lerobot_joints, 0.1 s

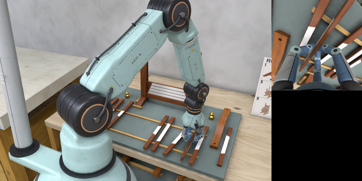R joints 26 46 110 7 19 -121, 400 -204 41, 0 0 -100, 2 100 0, 4, tips 0 -12 146, 5 7 143, -5 7 144. Torso joints 302. Base. Camera -459 -393 787, 77 40 -50, 45 -89 -3
{"j1.pos": 25.6, "j2.pos": 45.6, "j3.pos": 109.9, "j4.pos": 7.1, "j5.pos": 19.3, "j6.pos": -121.3, "grip.pos": 3, "thumb_x.pos": 0.0, "thumb_y.pos": -12.4, "thumb_z.pos": 146.1, "index_x.pos": 4.6, "index_y.pos": 7.1, "index_z.pos": 143.5, "middle_x.pos": -5.4, "middle_y.pos": 6.9, "middle_z.pos": 143.8, "t1.pos": 302.2, "forward.pos": 0.0, "left.pos": 0.0, "turn_left.pos": 0.0}

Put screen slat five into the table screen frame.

{"j1.pos": 25.5, "j2.pos": 44.2, "j3.pos": 110.4, "j4.pos": 6.8, "j5.pos": 20.2, "j6.pos": -120.8, "grip.pos": 23, "thumb_x.pos": 0.0, "thumb_y.pos": 18.3, "thumb_z.pos": 124.6, "index_x.pos": -23.6, "index_y.pos": -14.1, "index_z.pos": 113.7, "middle_x.pos": 24.0, "middle_y.pos": -13.5, "middle_z.pos": 114.2, "t1.pos": 302.2, "forward.pos": 0.2, "left.pos": 0.0, "turn_left.pos": 0.0}
